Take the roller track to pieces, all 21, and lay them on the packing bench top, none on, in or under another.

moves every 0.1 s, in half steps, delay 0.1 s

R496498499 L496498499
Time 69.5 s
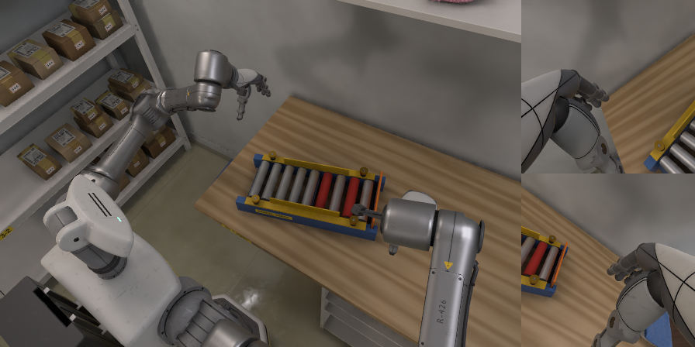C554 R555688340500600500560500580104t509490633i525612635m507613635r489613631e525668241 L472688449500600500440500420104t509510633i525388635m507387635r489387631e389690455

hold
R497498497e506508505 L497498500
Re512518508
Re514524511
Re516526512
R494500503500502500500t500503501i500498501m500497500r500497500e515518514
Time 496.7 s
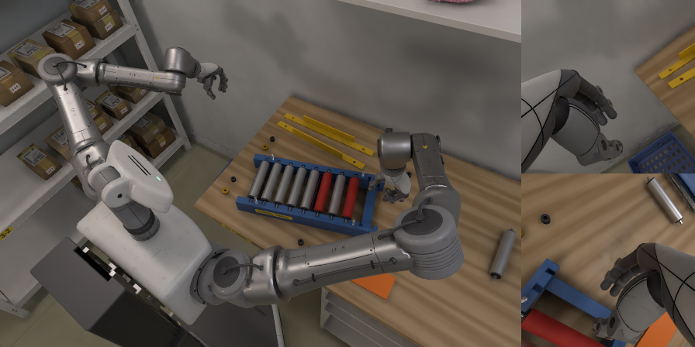C554 R558743400452586516582550472041t514522634i525579635m507579635r489543571e554656317 L434719504500600500439500420030t515473634i526426635m507426635r489457571e331657465

R448530520503498506500
R464536512
R475538506501500501500
R483528503
R489518500
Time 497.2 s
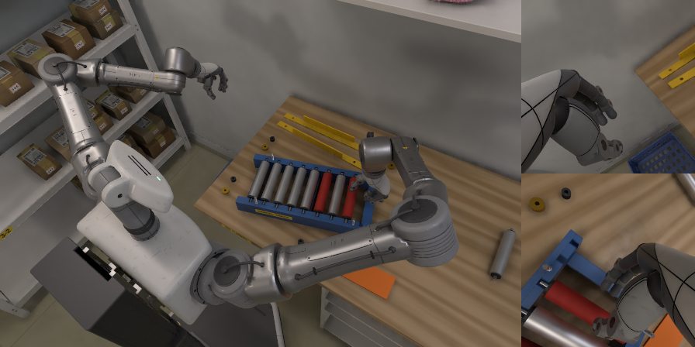C554 R549751404450585517581553474041t514522634i525579635m507579635r489543571e555657322 L434720504500600500439500420030t515473634i526426635m507426635r489457571e331657465

hold
R497500497
hold
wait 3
R501500499
hold
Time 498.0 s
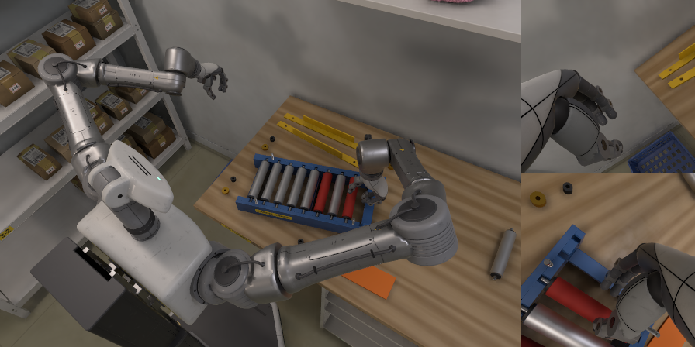C554 R548753404450585517581553474041t514522634i525579635m507579635r489543571e555658323 L434720504500600500439500420030t515473634i526426635m507426635r489457571e331657465

hold
hold
R496504499
R492508500
R487516502
R486520503
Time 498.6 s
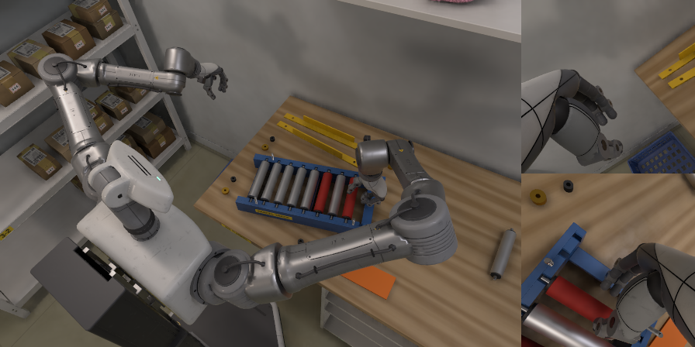C554 R548754404450585517581553474041t514522634i525579635m507579635r489543571e555659323 L434719504500600500439500420030t515473634i526426635m507426635r489457571e331657465

R484524502
R484524502
R486518500
R490512499
hold
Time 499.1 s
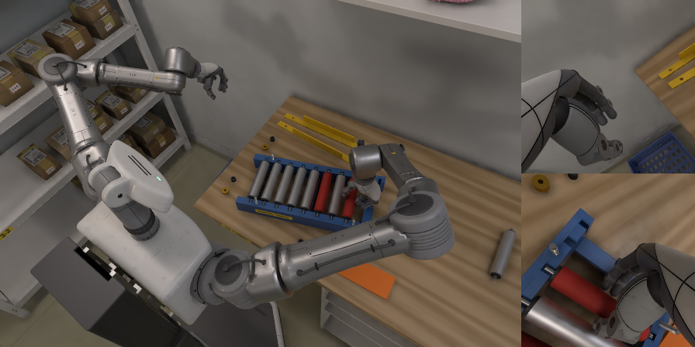C554 R544761405450585517581553474041t514522634i525579635m507579635r489543571e555662327 L434720504500600500439500420030t515473634i526426635m507426635r489457571e331657465

R499500499
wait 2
Rt500501500i500499500m500498500
Rt501504500i500495500m500495500
Rm500495500
Rt501504501i500495500m500495500
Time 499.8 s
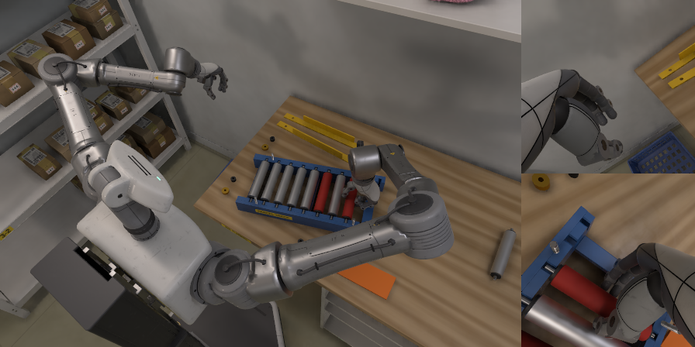C554 R544761405450585517581553474033t514525634i525575635m507575635r489543571e556662327 L434720504500600500439500420030t515473634i526426635m507426635r489457571e331657465

Ri500495500m500495500
Rt501503500i500495500m500495500
Rt500505499i500498499m500498499
Rt501516496i499494498m500493497r500501498
Rt502526492i498489497m500489495r500500497
Rt503528490i498487496m499487494r500500497
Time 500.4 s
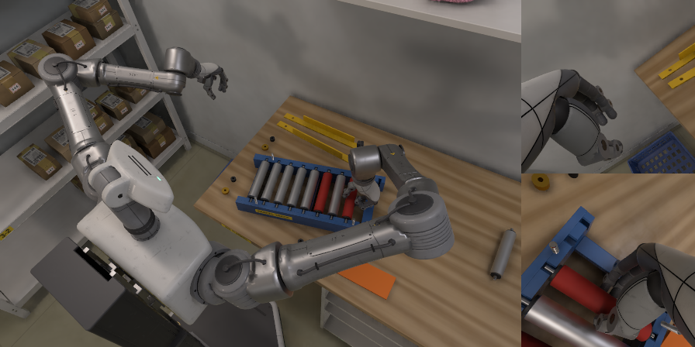C554 R544761405450585517581553474028t515528634i526572635m507572635r489543571e556662327 L434720504500600500439500420030t515473634i526426635m507426635r489457571e331657465

Rt503528491i498486496m499486495r500500497
Rt502527491r500500497
R499496499t502527491i499486496r500500497
R497492497t502528491r500501497
R499486499t502528491m499486494r500501497e497492503
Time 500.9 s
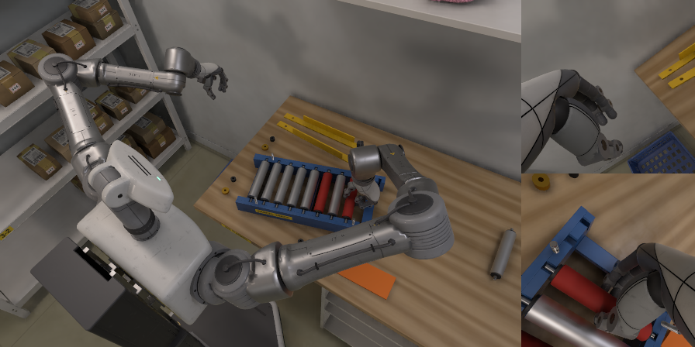C554 R544761405450585517581553474026t515529634i525571635m507571635r489544565e556662327 L434720504500600500439500420030t515473634i526426635m507426635r489457571e331657465

R499478499t502527491r500501497
R499470499t502527491
R500462497t502527491r500501498
R504454496t502527491
R513448493499500499500t502527491r500502499
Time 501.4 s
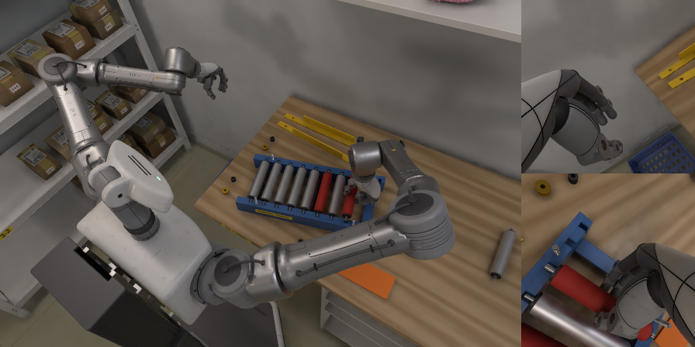C554 R544755405450585517581553474026t515529634i526571635m506571635r489545561e555659325 L434720504500600500439500420030t515473634i526426635m507426635r489457571e331657465

R535454483497504494500t502527491
R559464473495506490500t502527491e497484477
R577476462495506487500t502527491
R589482458495508485500t502527491
R592486458494508483500t502527491
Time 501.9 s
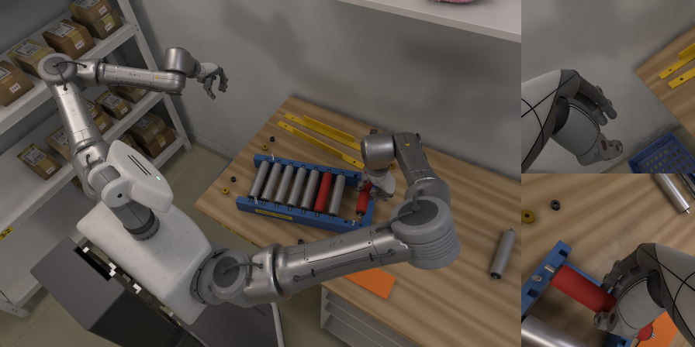C554 R555745400456588516583547470026t515529634i526571635m506571635r489547560e554654318 L434719504500600500439500420030t515473634i526426635m507426635r489457571e331657465

R589490458492510485500t502527491e498496490
R588496459492510485500t502527491
R591502459491510483500t502527491
R591506456491510483500t502527491
R592508455491510483500t501527491
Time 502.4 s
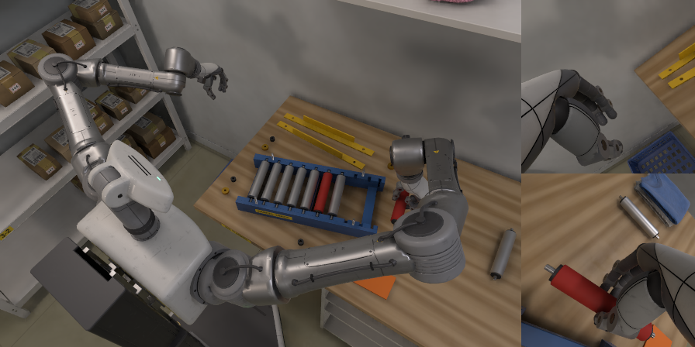C554 R583744387471595513585532459026t515529634i526571635m506571635r489547560e554655313 L434720504500600500439500420030t515473634i526426635m507426635r489457571e331657465

R592508455491510483500t501527491
R592506458492510482500t501527491e503510517
R594506459492510482500t501527491
R594502459491510483500t501527491
R593504456491510483500t501527491
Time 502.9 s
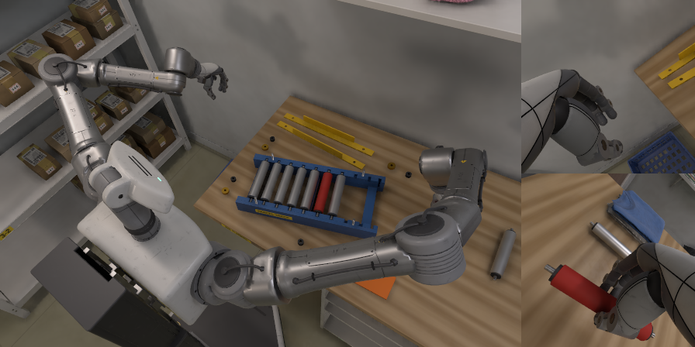C554 R608747376485599508584517449026t515529634i526571635m506571635r489547560e555658315 L434719504500600500439500420030t515473634i526426635m507426635r489457571e331657465

R594506459492510482500t501527491
R588512462492510482500t501527491e512538528
R575520467492508485500t501527491
R553538476494506489500t501527491m500486495
R529556486497504492500t501527491
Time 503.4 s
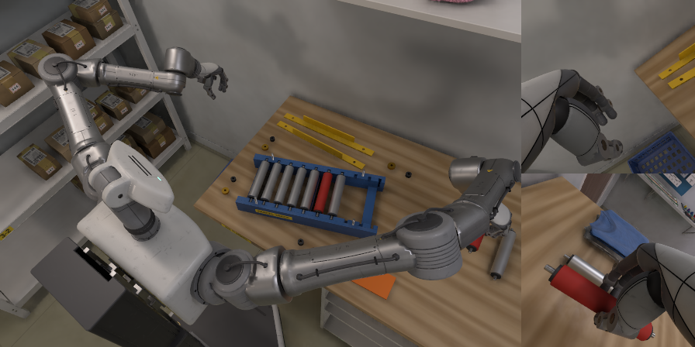C554 R631751365497600501581503441026t515529634i526571635m506571635r489547560e558667320 L434719504500600500439500420030t515473634i526426635m507426635r489457571e331657465

R513564493t501527491
R503562497t501527490
R497550497t501527490m500486494
R493534499t501527490
R494520500t501527491
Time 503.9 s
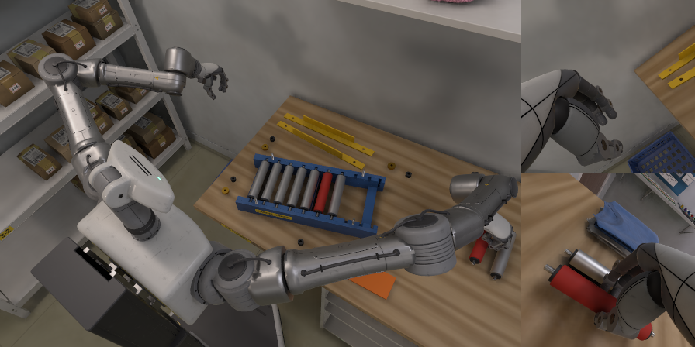C554 R635766364499600500580500440026t515529634i526571635m507571635r489547560e559675323 L434719504500600500439500420030t515473634i526426635m507426635r489457571e331657465

R496514499t501527491
R496506499t501528491
R496502499t501528491
Rt501528491
Rt501528491
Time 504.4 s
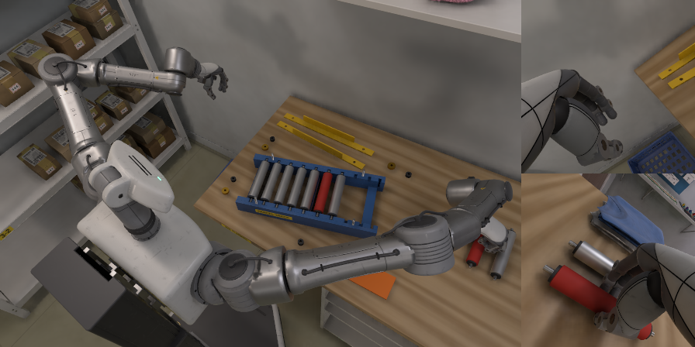C554 R634770364500600500580500440026t515529634i526571635m507571635r489547560e559677324 L434719504500600500439500420030t515473634i526426635m507426635r489457571e331657465

Rt501528491
Rt501528491
R499498499t500521494i498490497m499490496
Rt500507498i499496499m500496499
Rt500500499i500501500m500501500
Rt500499500
Ri500501500m500501500
Ri500501500m500501500
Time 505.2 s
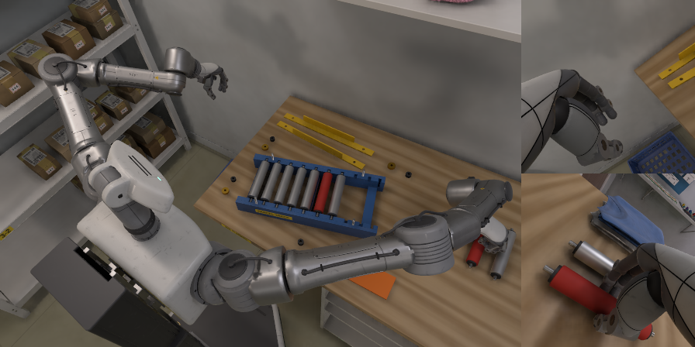C554 R634770364500600500580500440030t515526634i526572635m507572635r489547560e559677324 L434719504500600500439500420030t515473634i526426635m507426635r489457571e331657465

Rt500498500i500503500m500503500
Rt499495500i500506500m500506500r500498503
Rt499494500r500497507
Rt500498500r500497507
Rr500499506
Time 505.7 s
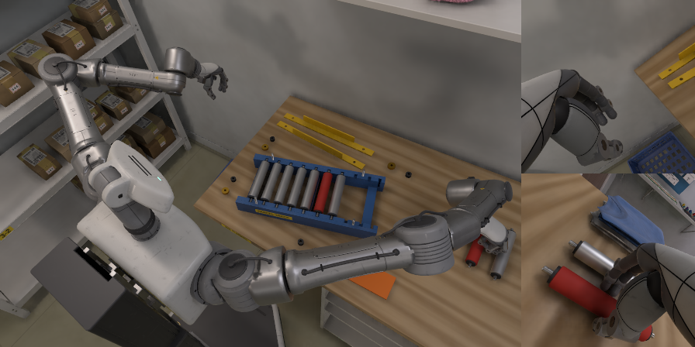C554 R634770364500600500580500440041t514521634i526578635m507578635r489544565e559677324 L434719504500600500439500420030t515473634i526426635m507426635r489457571e331657465

Rm499501500r500500504
Rr500500503
hold
hold
R497494500
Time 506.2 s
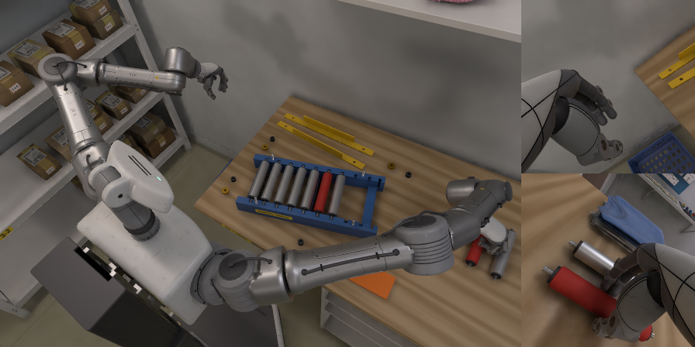C554 R634770364500600500580500440041t514522634i526579635m506579635r489544571e559677324 L434719504500600500439500420030t515473634i526426635m507426635r489457571e331657465

R497486500
R497476497
R497466497
R499450499
R499434499
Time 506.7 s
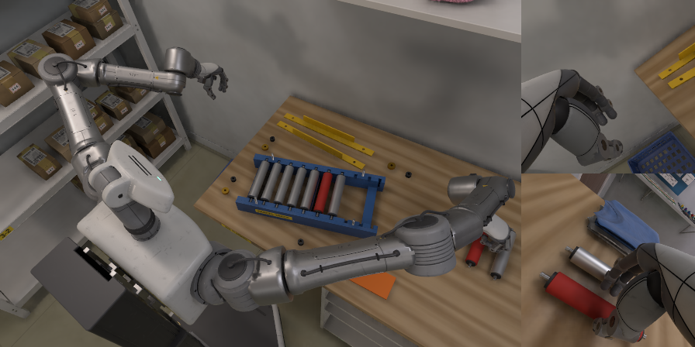C554 R634765364500600500580500440041t514522634i526579635m506579635r489544571e559674323 L434719504500600500439500420030t515473634i526426635m507426635r489457571e331657465

R497420500
R489416500500498503500
R465434514503496506500
R441458524505494510500
R422480533506492514500
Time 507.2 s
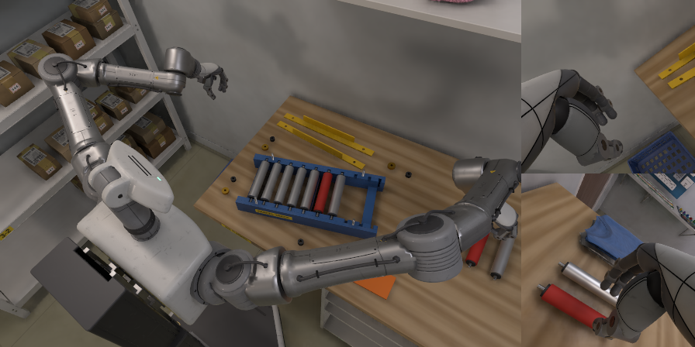C554 R629747366498600502581503442041t514522634i526579635m506579635r489544571e557665317 L434719504500600500439500420030t515473634i526426635m507426635r489457571e331657465

R412490535508492515500
R405494540508492515500e494482492
R402496540506490517500
R401496541508490518500
R402496543508490518500
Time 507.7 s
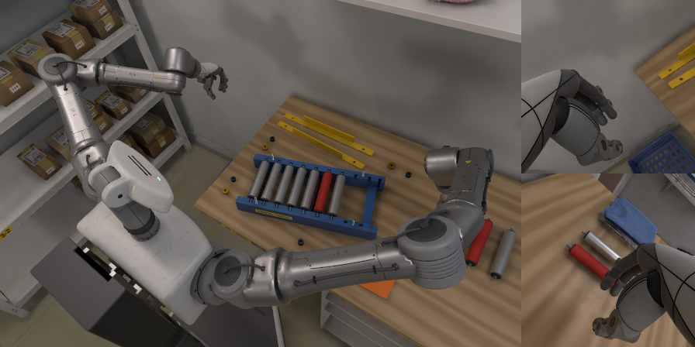C554 R603745378483598508585518450041t514522634i526579635m506579635r489544571e555658312 L434719504500600500439500420030t515473634i526426635m507426635r489457571e331657465

R404498541508490518500e497492506
R404502538508490518500
R404500538509490517500
R405496540509492517500
R404496541509492517500
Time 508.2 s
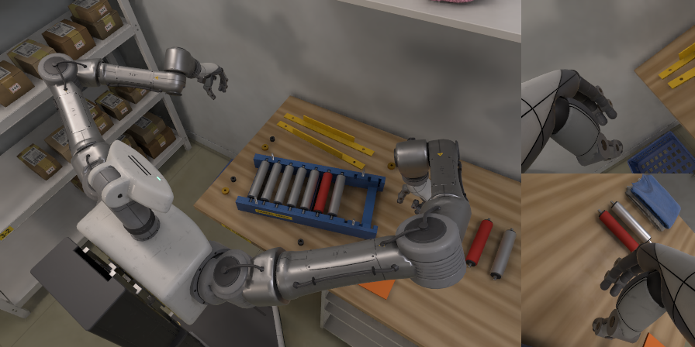C554 R578744389469594513585533460041t514522634i526579635m506579635r489544571e555656312 L434719504500600500439500420030t515473634i526426635m507426635r489457571e331657465

R402498540508490518500e498496523
R404498541508490518500
R405496542509490517500
R409502541509490517500
R415508538508492515500
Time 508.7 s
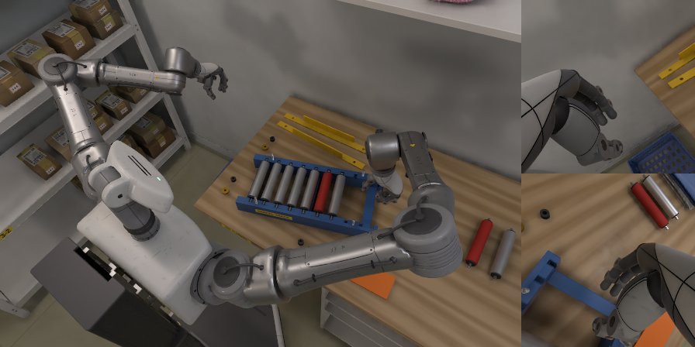C554 R555743399457589516583546469041t514522634i526579635m506579635r489544571e554656316 L434720504500600500439500420030t515473634i526426635m507426635r489457571e331657465

R430518530505494513500
R445528523503496508500e501510537
R461538512
R468538508
R477530503
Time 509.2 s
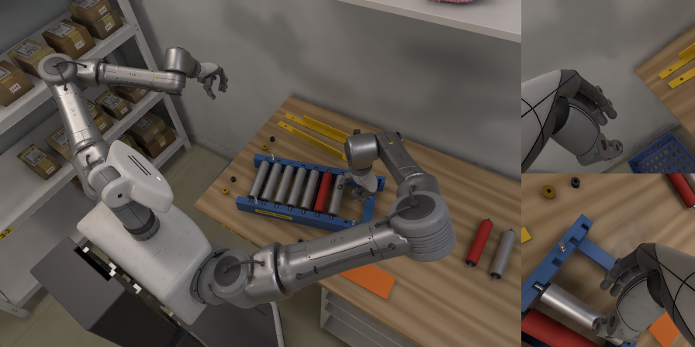C554 R540750406450585516581553474041t514522634i526579635m506579635r489544571e555658324 L434720504500600500439500420030t515473634i526426635m507426635r489457571e331657465

R486518503
R494508500
hold
hold
R497502500
R493508502
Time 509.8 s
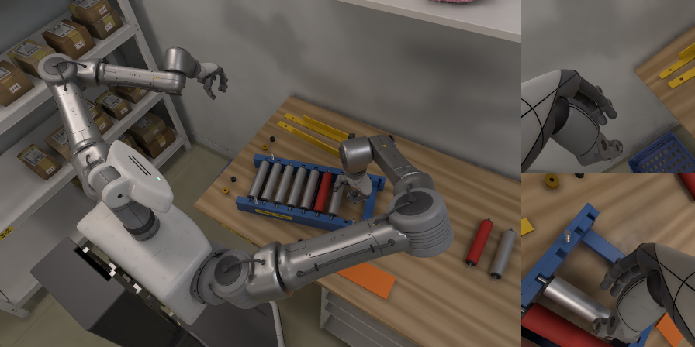C554 R537754407449585517580553474041t514522634i526579635m506579635r489544571e555660327 L434720504500600500439500420030t515473634i526426635m507426635r489457571e331657465

R489514503
R486518503
R485520505
R485520505
R489516503
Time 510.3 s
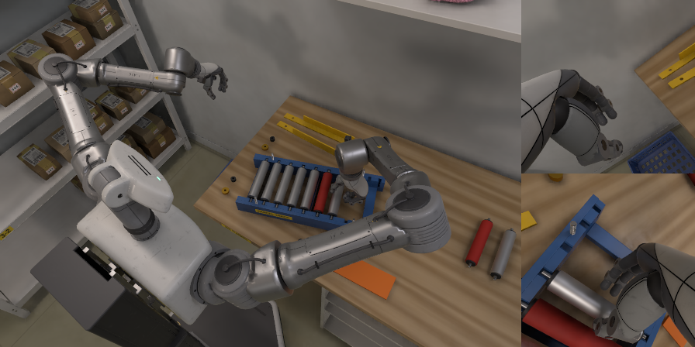C554 R534758408449585517581553474041t514522634i526579635m506579635r489544571e555662331 L434720504500600500439500420030t515473634i526426635m507426635r489457571e331657465

R492510500
R496504499
hold
R499498499
hold
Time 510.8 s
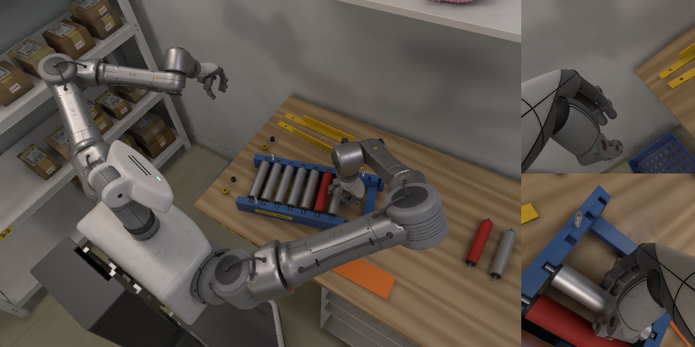C554 R533761409449585517580553474041t514522634i526579635m506579635r489544571e555663333 L434720504500600500439500420030t515473634i526426635m507426635r489457571e331657465

Rt500502500i500498500m500498500
Rt501505500i500495500m500495500
Rm500495500
Rt501504500i500495500m500495500
Rt501504500i500495500m500495500
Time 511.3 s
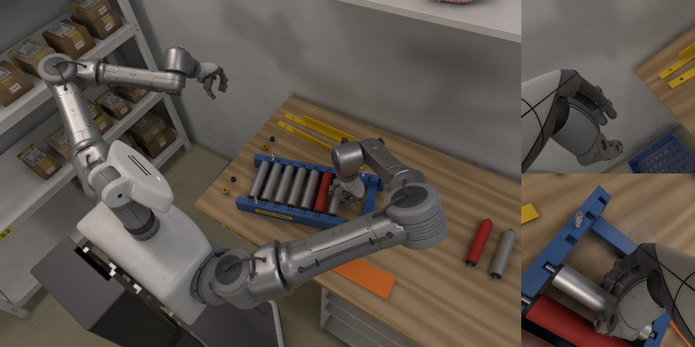C554 R533761409449585517580553474030t515528634i526573636m506573636r489544571e555663333 L434720504500600500439500420030t515473634i526426635m507426635r489457571e331657465

Rt501504500i499500500m500499500
Rt500504499i499497499m500497499
Rt501515496i499492498m500492497r500500498
Rt502524492i499486496m500487495r500500497
Rt502527491i498485496m500486494r500500497
Rt502527491i498485496m499485494r500500497
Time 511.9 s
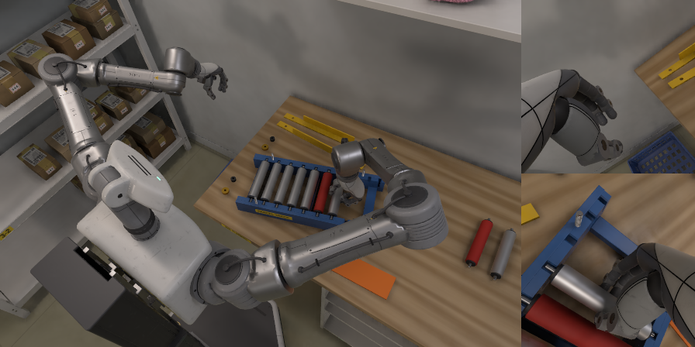C554 R533761409449585517580553474026t515530634i526572635m507572635r489544569e555663333 L434720504500600500439500420030t515473634i526426635m507426635r489457571e331657465

Rt502527491r500500497
R499494499t502527491r500500497
R499490499t502527491r500501497
R499484499t502527491r500501497
R499480499t502527491r500501497
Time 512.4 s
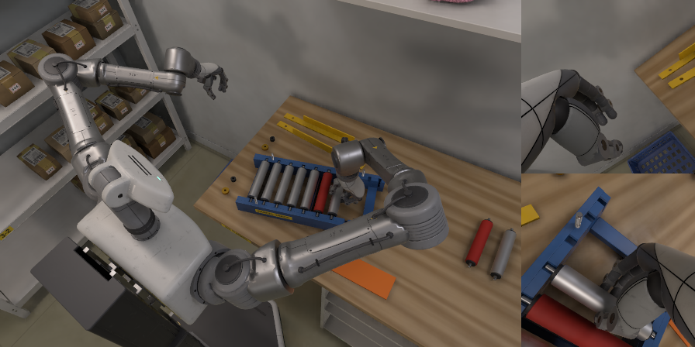C554 R533760409450585517580553474026t515530634i526572635m506572635r489544564e555662332 L434720504500600500439500420030t515473634i526426635m507426635r489457571e331657465

R500474500t502527491m500486495
R501468499t502527491r500501498
R504456496t502527491e494478492
R510450493500500497500t502527491r500501499
R531454485498502493500t502527491
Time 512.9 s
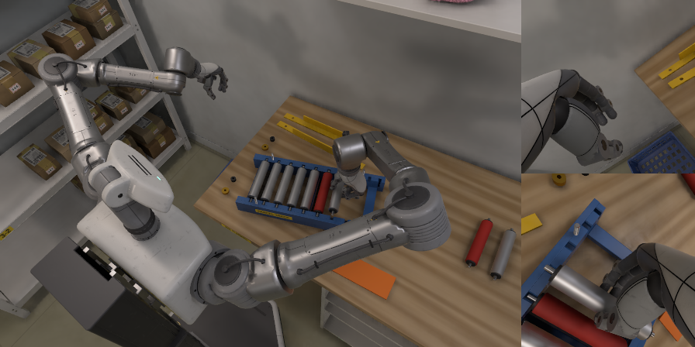C554 R534751409450585517581553474026t515530634i526571635m507572635r489546560e554659330 L434720504500600500439500420030t515473634i526426635m507426635r489457571e331657465

R552462477497506492500t502527491
R574472468495508487500t502527491
R588482462494508486500t502527491
R595490460492508485500t502527491e499494477
R592494460491510483500t502527491
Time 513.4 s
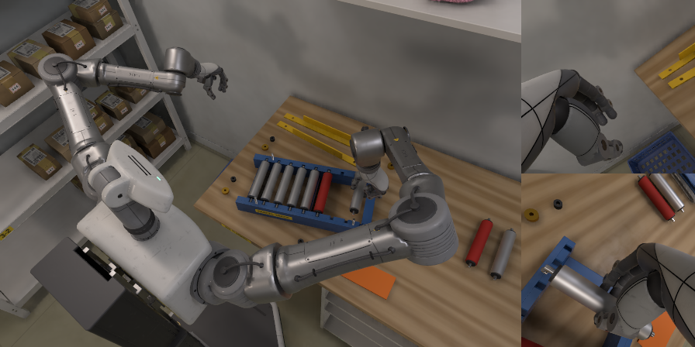C554 R551744401459590516584544467026t515529634i526571635m507572635r489546560e554655322 L434720504500600500439500420030t515473634i526426635m507426635r489457571e331657465

R591496462492510482500t502527491
R591502462492510482500t502528491
R594506462491510483500t502528491
R594504465491510483500t502528491
R592504466491510483500t502527491e502506510
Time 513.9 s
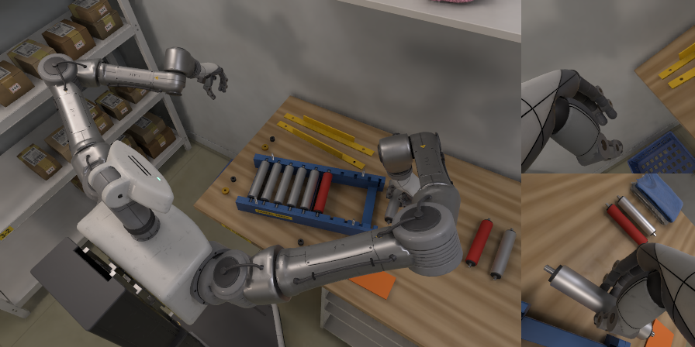C554 R577745391474596512585529457026t515530634i526571635m507572635r489546560e554655317 L434719504500600500439500420030t515473634i526426635m507426635r489457571e331657465

R591506465491512483500t502527490
R591506462492510482500t502528490
R591506459492510482500t502528490
R592506460491510483500t502527491
R591506465491510483500t502527491
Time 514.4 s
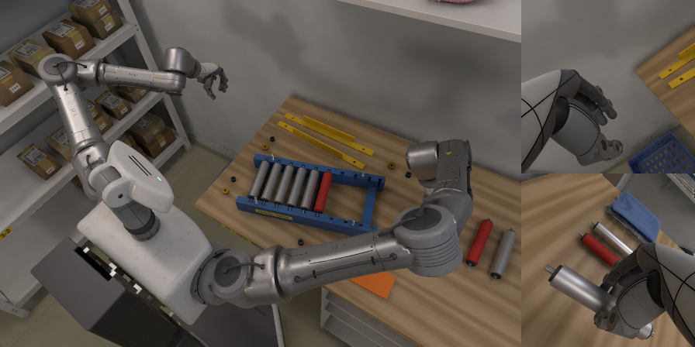C554 R604747380489599505583512446026t515530634i526571635m507572635r489546560e555659318 L434719504500600500439500420030t515473634i526426635m507426635r489457571e331657465

R584512469491510483500t502527491e505520532
R573522472492508485500t502527491
R549540480497506489500t502527491
R525558488498504493500t502527490
R508564494t502527490
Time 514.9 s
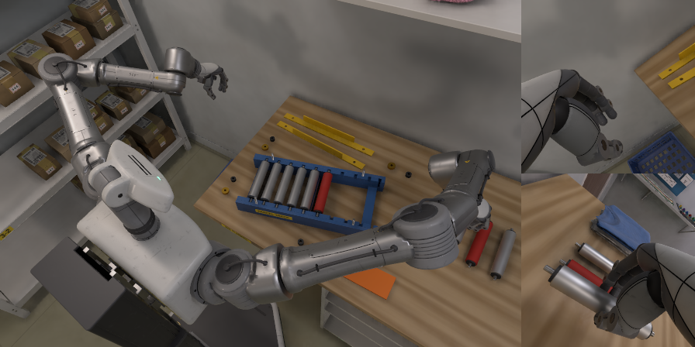C554 R621755374498600501580502441026t515530634i526571635m507572635r489546560e557664323 L434720504500600500439500420030t515473634i526426635m507426635r489457571e331657465

R499562499t502527491
R496548499t502527491
R496532499t502527491
R496520499t502528491
R497512500t502528491
